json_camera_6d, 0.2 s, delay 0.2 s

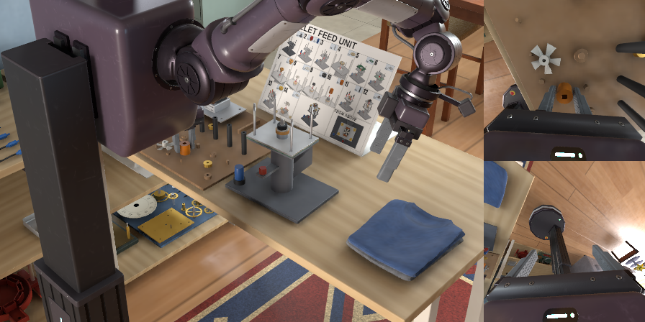R 243 -3 1279, -37 84 40, -6 41 -91, 110. L -165 -43 2110, 1 84 55, 91 -24 35, 34. Base. Camera 1914, -1 -83 -55
{"right": {"position": [0.243, -0.003, 1.279], "rotation": [0.927, 0.361, 0.097, -0.063, 0.407, -0.911], "gripper": 0.110}, "left": {"position": [-0.165, -0.043, 2.110], "rotation": [-0.425, -0.493, 0.759, 0.905, -0.242, 0.350], "gripper": 0.034}, "base": [0.000, 0.000, 0.000]}

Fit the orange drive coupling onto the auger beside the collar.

{"right": {"position": [0.243, -0.003, 1.279], "rotation": [0.927, 0.361, 0.097, -0.063, 0.408, -0.911], "gripper": 0.110}, "left": {"position": [-0.165, -0.048, 2.106], "rotation": [-0.425, -0.494, 0.759, 0.905, -0.243, 0.349], "gripper": 0.015}, "base": [0.000, 0.000, 0.000]}
